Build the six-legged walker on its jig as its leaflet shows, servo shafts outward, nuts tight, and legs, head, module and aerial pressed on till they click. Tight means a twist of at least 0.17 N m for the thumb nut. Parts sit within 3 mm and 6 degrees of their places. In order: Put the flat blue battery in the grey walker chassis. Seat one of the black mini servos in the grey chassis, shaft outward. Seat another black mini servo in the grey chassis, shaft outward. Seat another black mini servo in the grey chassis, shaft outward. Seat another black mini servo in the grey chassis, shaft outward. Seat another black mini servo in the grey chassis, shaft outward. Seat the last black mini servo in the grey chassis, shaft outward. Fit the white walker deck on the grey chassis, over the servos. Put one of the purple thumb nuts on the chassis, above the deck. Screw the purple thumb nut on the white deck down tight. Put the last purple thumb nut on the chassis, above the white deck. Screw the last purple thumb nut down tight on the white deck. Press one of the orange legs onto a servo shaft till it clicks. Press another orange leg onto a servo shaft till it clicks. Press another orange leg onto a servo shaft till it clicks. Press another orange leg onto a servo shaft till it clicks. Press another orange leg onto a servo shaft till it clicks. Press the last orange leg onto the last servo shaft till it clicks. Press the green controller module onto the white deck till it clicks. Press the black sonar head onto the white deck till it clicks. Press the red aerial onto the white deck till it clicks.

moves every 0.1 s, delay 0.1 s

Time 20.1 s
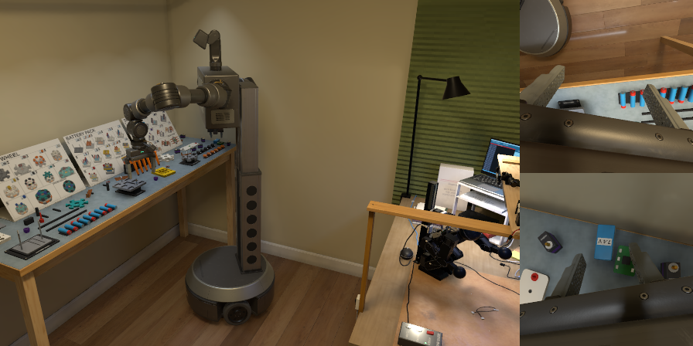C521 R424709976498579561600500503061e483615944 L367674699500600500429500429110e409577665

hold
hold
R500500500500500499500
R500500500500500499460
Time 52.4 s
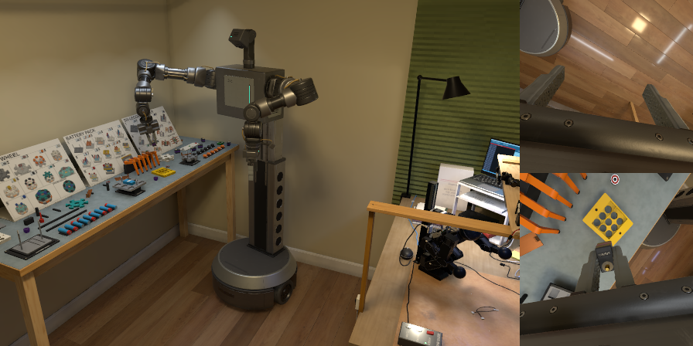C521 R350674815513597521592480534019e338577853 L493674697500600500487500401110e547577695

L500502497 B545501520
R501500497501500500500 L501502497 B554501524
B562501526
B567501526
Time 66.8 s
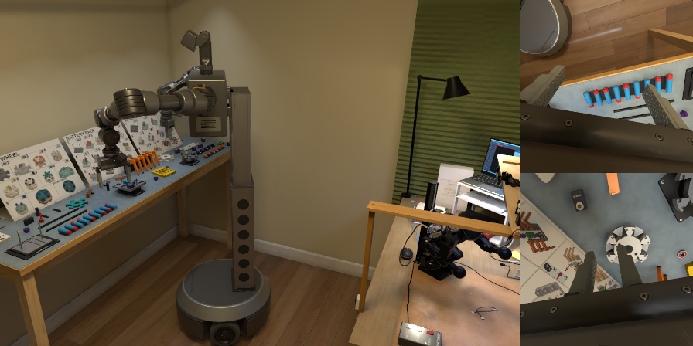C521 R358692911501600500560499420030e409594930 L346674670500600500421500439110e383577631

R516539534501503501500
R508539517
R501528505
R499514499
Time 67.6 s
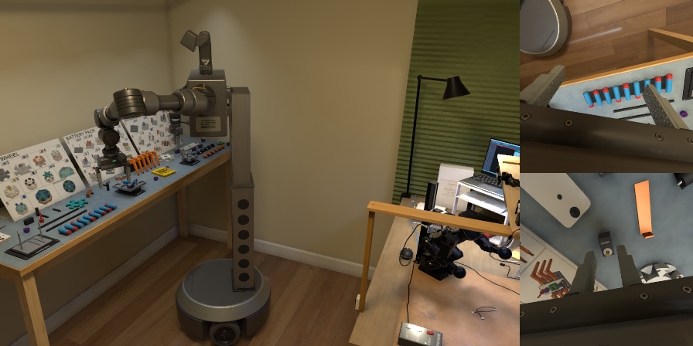C521 R364708922501600500557500418030e408596930 L346674670500600500421500439110e383577631

R498511499500499500500
R498520499
R499525499500499500500e486509495
R501523500e489512496
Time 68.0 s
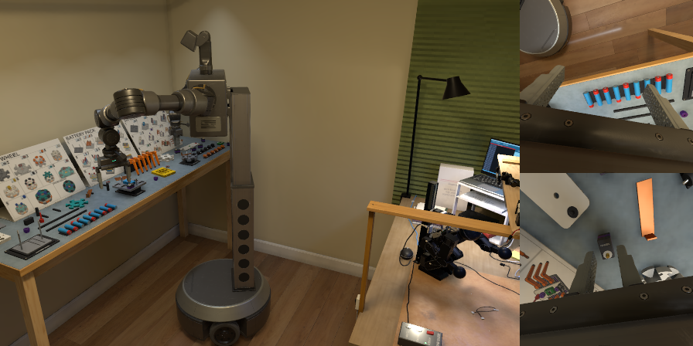C521 R363712922500600500558500418030e404597929 L346674670500600500421500439110e383577631

R501516500e493508498
R500508500
hold
hold
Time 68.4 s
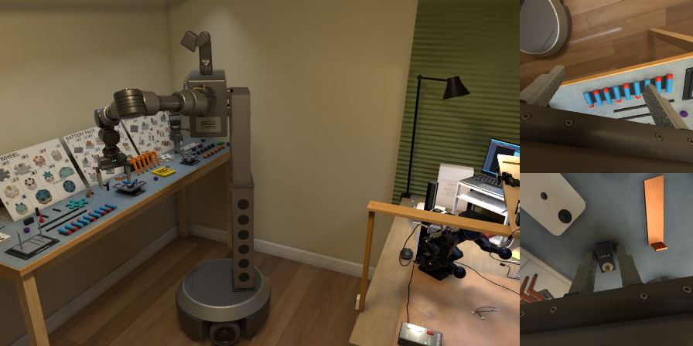C521 R363719922501600500558500419030e400600928 L346674670500600500421500439110e383577631

R500499500
R500499500500500500470
hold
hold
R500500500
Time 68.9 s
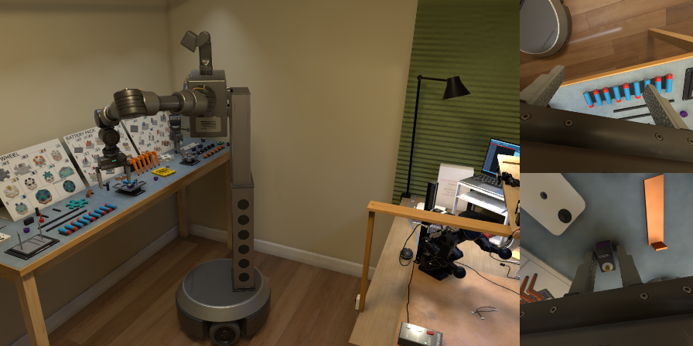C521 R363719922501600500558500419030e400600928 L346674670500600500421500439110e383577631

hold
hold
hold
hold
R500492500
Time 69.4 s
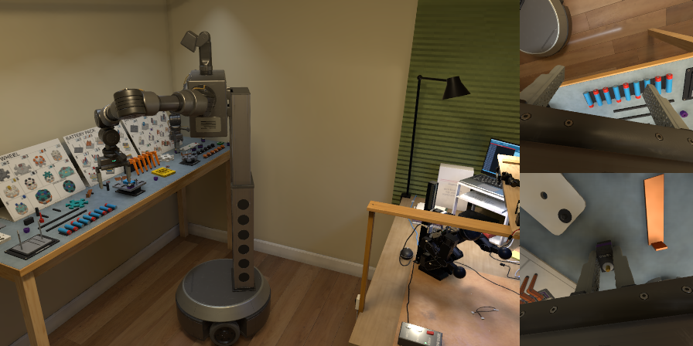C521 R363719922501600500558500419019e400600928 L346674670500600500421500439110e383577631

R500481500
R500463500
R499448498499499500500
R495441490499498499500
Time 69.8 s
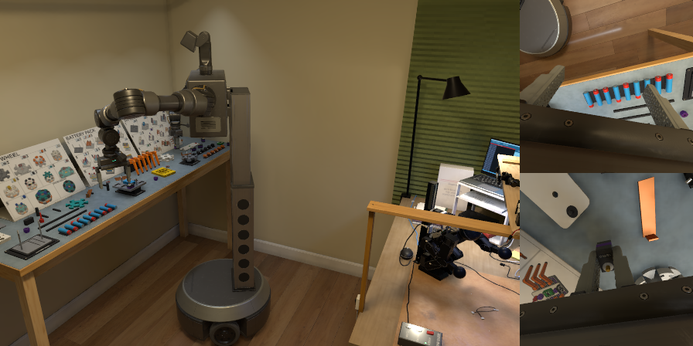C521 R363709922500600500558500419019e405598929 L346674670500600500421500439110e383577631

R490445478499497499500
R480461462500496498500
R472479449500496498500
R466492440500495498500
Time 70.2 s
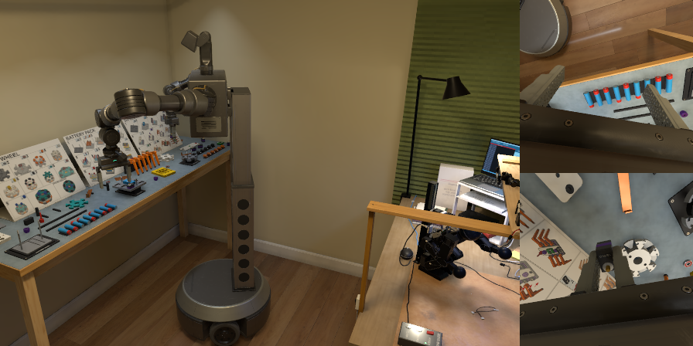C521 R358690912501600500562499421019e410594930 L346674670500600500421500439110e383577631

R466498438499495498500
R469500438499494498500e438501478
R471500438499494498500
R472499438499494498500
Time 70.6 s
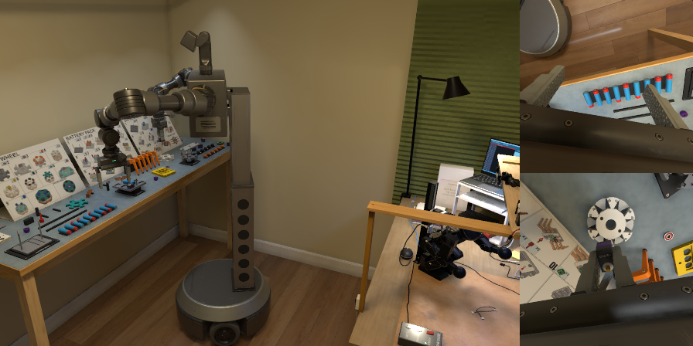C521 R345689887504600500567497426019e387595924 L346674670500600500421500439110e383577631

R474500436499494498500
R477500436499494498500e444497459
R480500435499494498500e446494454
R483499434500494498500e450495450
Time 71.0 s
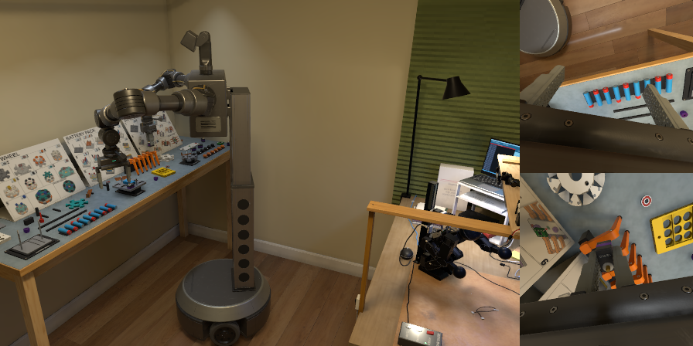C521 R333689857507600499574494433019e358595904 L346674670500600500421500439110e383577631

R487499434500494498500e455495447
R490499432499493498500e458493443
R492499432499493498500e463495441
R496500433500494498500
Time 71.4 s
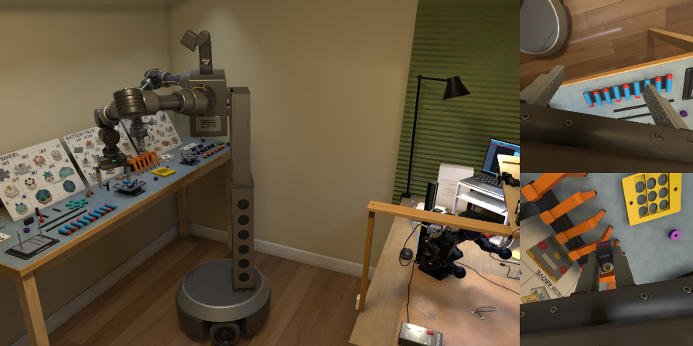C521 R329689833510599500579492439019e344593887 L346674670500600500421500439110e383577631

R497500432500494499500
R498499432499494499500e477496436
R499500432499494498500e481491432
R498499432500494498500
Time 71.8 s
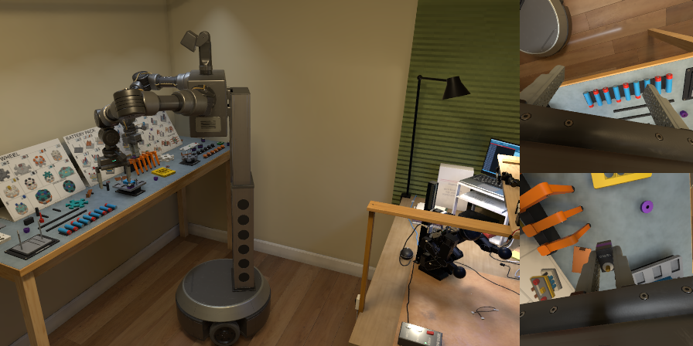C521 R328689806512599500584490446019e333594862 L346674670500600500421500439110e383577631

R498500432500495499500
R498499433500495499500
R498500433500495499500
R498504433500496499500
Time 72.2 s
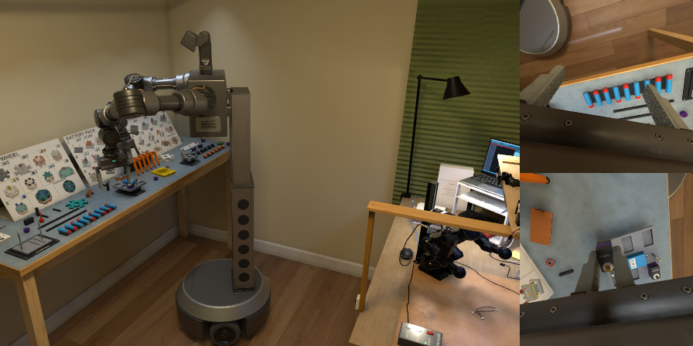C521 R327689778515599502587488453019e330593833 L346674670500600500421500439110e383577631

R499511435499496499500e514510431
R499526449e516518441
R499538465500498500500e519531455
R499538484e515531474
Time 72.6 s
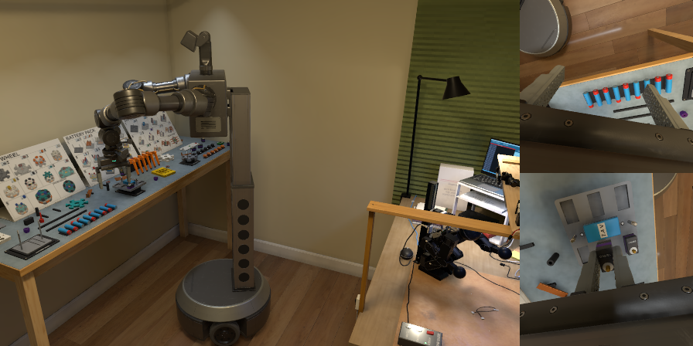C521 R327696754517598503589486457019e335598806 L346674670500600500421500439110e383577631

R499528497
R498514503
hold
hold
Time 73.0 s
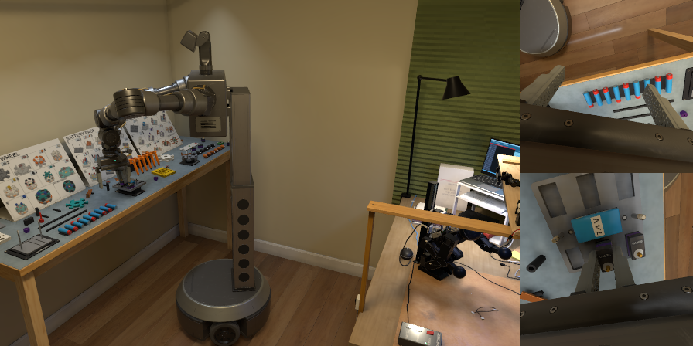C521 R327705752517599503589486457019e339607798 L346674670500600500421500439110e383577631

hold
R500500500
R500502500
R500503500
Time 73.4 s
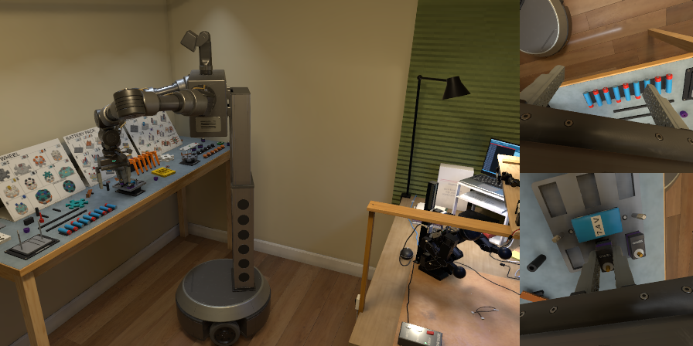C521 R327706752517599503589486457019e339608798 L346674670500600500421500439110e383577631

R500504500
R500504500
R498503499
R496501499
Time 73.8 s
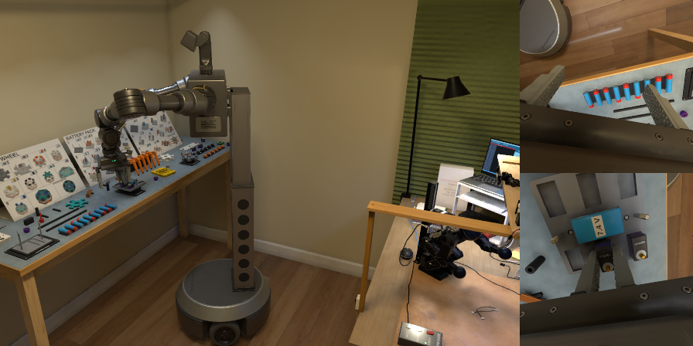C521 R326707751517599503589486457019e340609797 L346674670500600500421500439110e383577631

R497502499499500502500
R499503500499500505500
R500504500499500508500
R500504500499500510500
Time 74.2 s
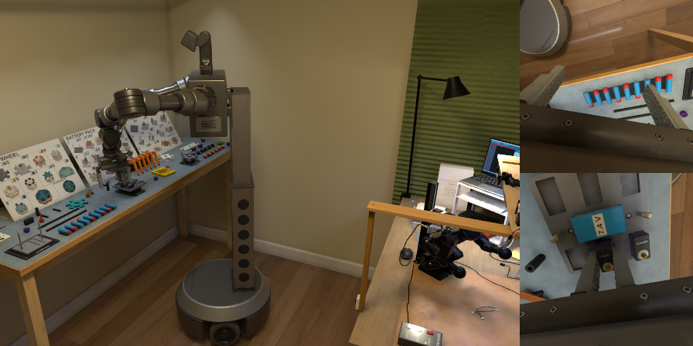C521 R326708751513599502590490458019e340609798 L346674670500600500421500439110e383577631

R501504501499500511500
R501503500499500508500
hold
hold
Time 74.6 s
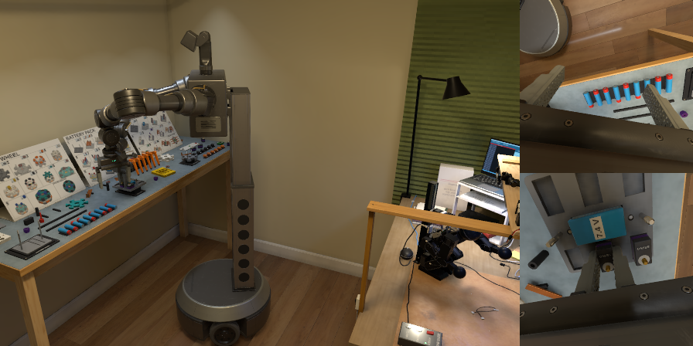C521 R326709751500600501591500458019e338609802 L346674670500600500421500439110e383577631

hold
hold
R500500500500500500511
hold
hold
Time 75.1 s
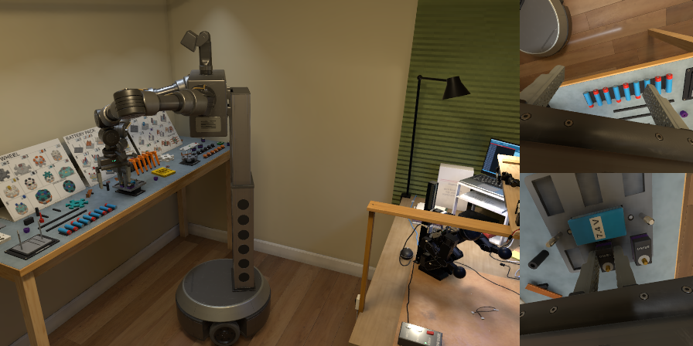C521 R326709751500600501591500458028e338609802 L346674670500600500421500439110e383577631

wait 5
R500491501
R500480502
R500463509500501500500
R502455520
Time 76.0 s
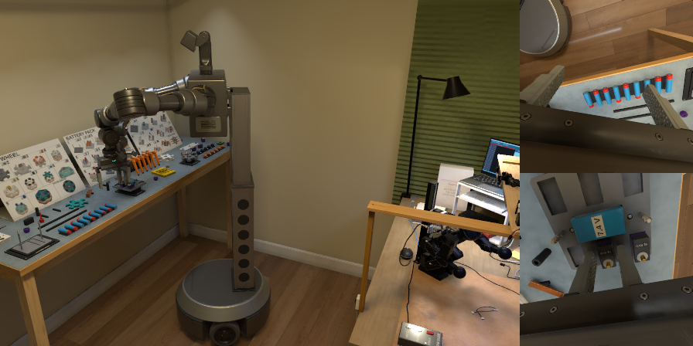C521 R326704752500600501591500458030e336604805 L346674670500600500421500439110e383577631

R503462541500502500500e484470545
R504477560500502499500e485479561
R504491571500503499500e489488569
R504497574500503499500
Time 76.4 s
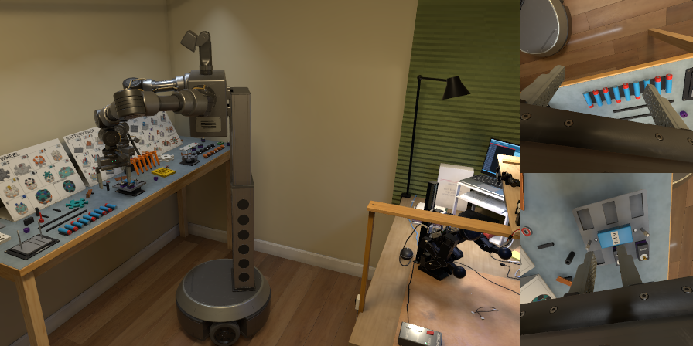C521 R327691766500600501590501456030e331596820 L346674670500600500421500439110e383577631

R505500574500504500500
R505501572500504500500
R506501572500504499500e510497568
R506500571501504499500e515495565
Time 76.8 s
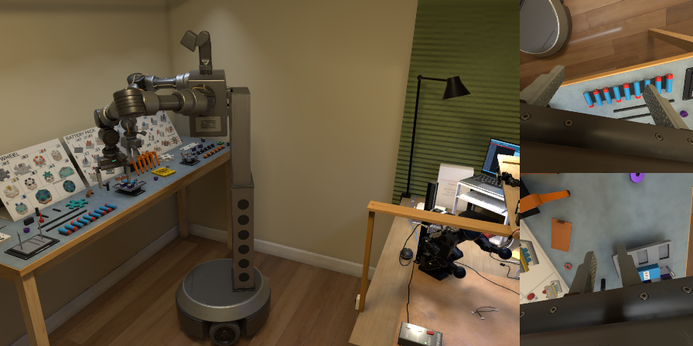C521 R329691799500600500587500451030e332594856 L346674670500600500421500439110e383577631

R505500571500504500500e520494565
R505501573500504500500
R505501573500505500500
R507499572500505500500
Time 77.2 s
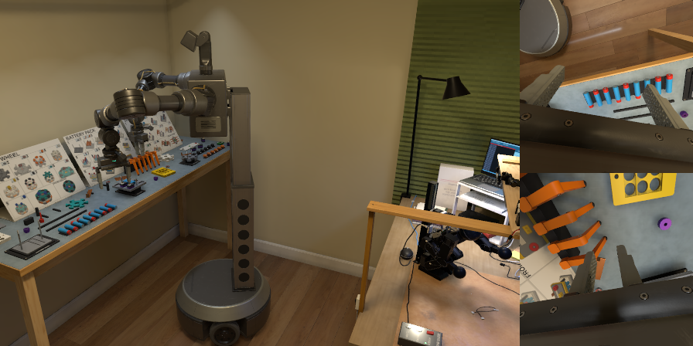C521 R331691825500600500584500446030e339592877 L346674670500600500421500439110e383577631

R511500570500505500500
R515500570501504500500e545497554
R520500569501504500500e550496550
R524500567500505500500e556498548
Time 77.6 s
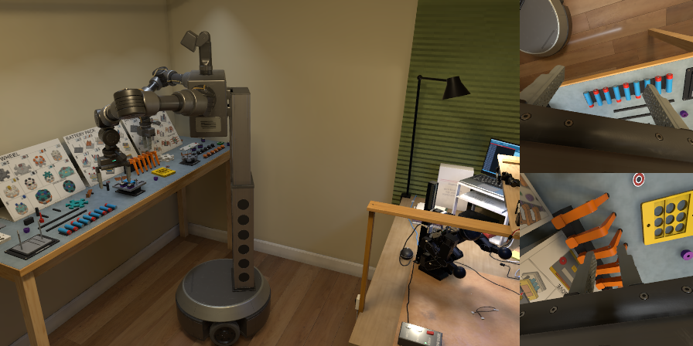C521 R336691857500600501580500440030e361591907 L346674670500600500421500439110e383577631

R529501564500505500500e561502544
R534500563500505500500e565503539
R539500560500504500500
R542500557500504500500
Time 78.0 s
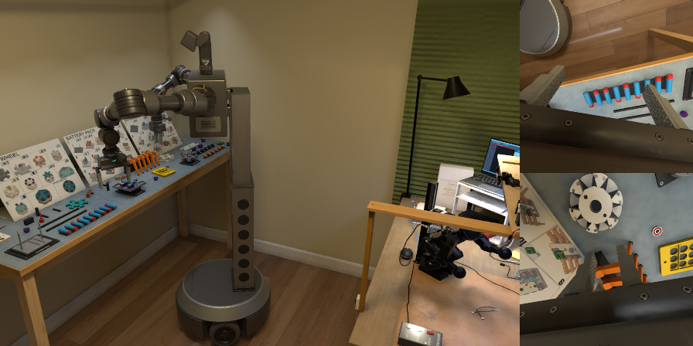C521 R346691881500600500577500436030e381592921 L346674670500600500421500439110e383577631

R544500556501504500500
R545499555501504500500
R546500554500504500500
R546501554500504500500
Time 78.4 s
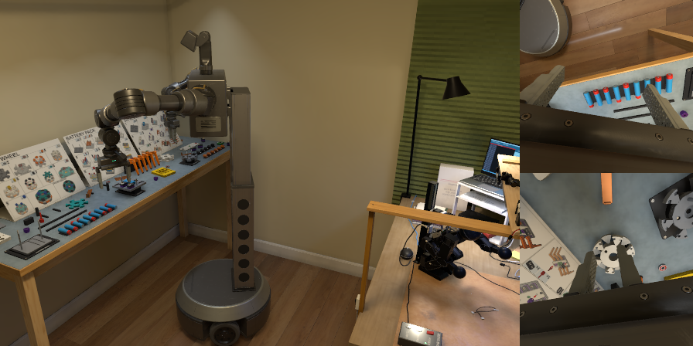C521 R364691904500600500573500432030e411595930 L346674670500600500421500439110e383577631

R546504555501503499500
R543510552501503500500
R534525542501503500500
R524539529
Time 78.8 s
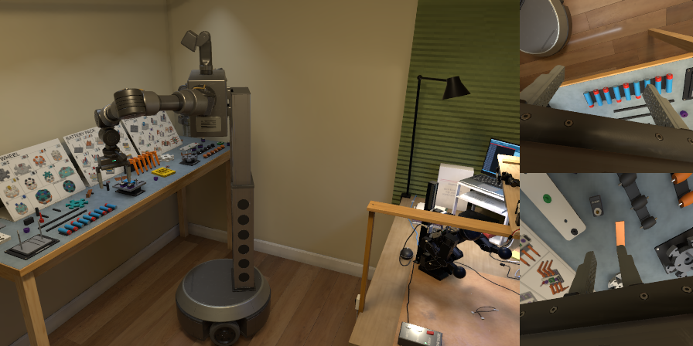C521 R384694928500600500569500428030e439597930 L346674670500600500421500439110e383577631

R511538515e492505501
R504528505e490505501
R500514500e496506500
Re498501500
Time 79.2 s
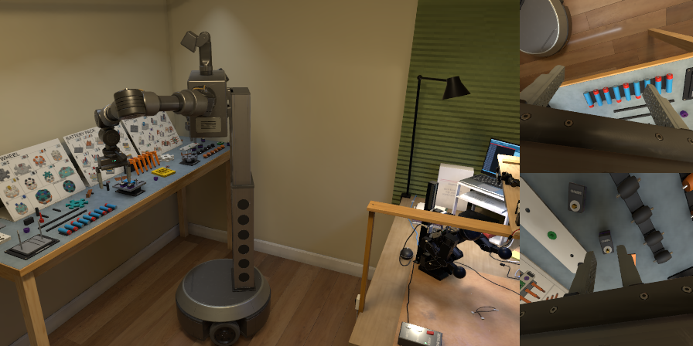C521 R389707934501600500568500427030e436598930 L346674670500600500421500439110e383577631

hold
hold
R498505499500501500500
R497512499e486497502
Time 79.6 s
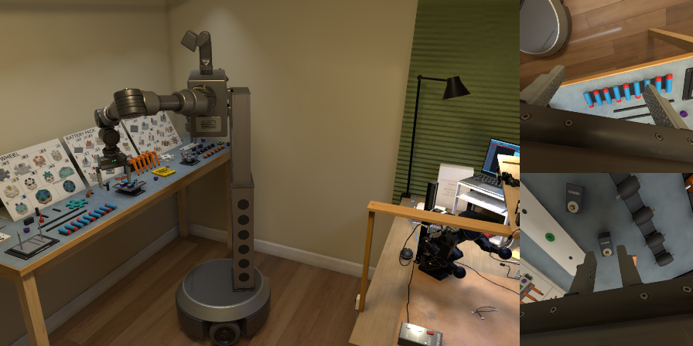C521 R389708934500600500568500427030e436598930 L346674670500600500421500439110e383577631

R498520499e477496502
R500525500e470495502
R499522500e471496501
R501516500e480500500
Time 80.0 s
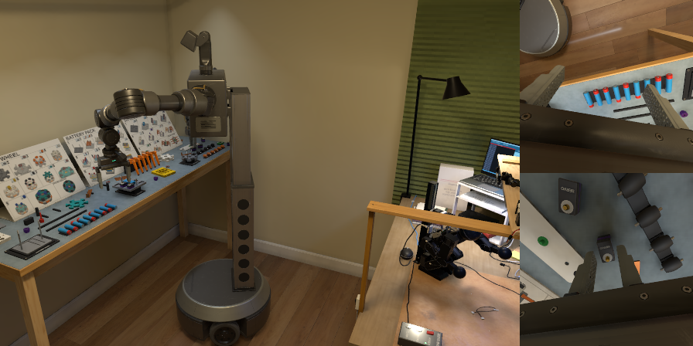C521 R388716934500600500568500426030e424597931 L346674670500600500421500439110e383577631

R500507500e491500500
hold
hold
hold
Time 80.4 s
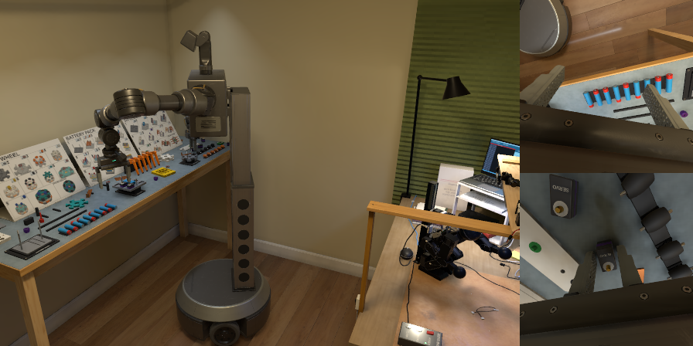C521 R388719934500600500568500426030e421597931 L346674670500600500421500439110e383577631

R500500500500500500470
hold
hold
hold
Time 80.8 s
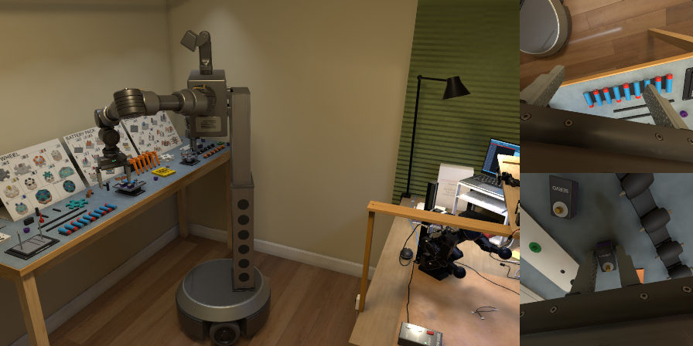C521 R388719934500600500568500426020e421597931 L346674670500600500421500439110e383577631

hold
hold
hold
R500491499
R500480499e517493501
